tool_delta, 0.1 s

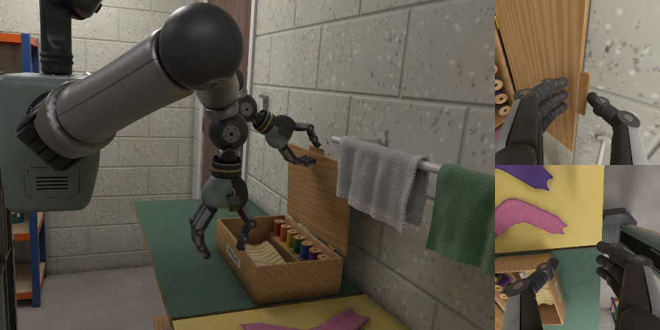R -31 333 816, 0 100 4, -95 1 -32, 59, tips 0 -39 145, 23 37 147, 0 37 147, -23 38 147. L 187 186 1165, 84 47 27, 44 -88 16, 29, tips 0 24 144, 23 -23 146, 0 -23 147, -23 -23 146. Base. Camera 527, 1 20 98, 100 -6 0

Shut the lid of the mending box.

R500500500500500500501t500500500i500500500m500500500r500500500 L500494493499500500497t500497499i500500500m500500500r500500500 B500500500
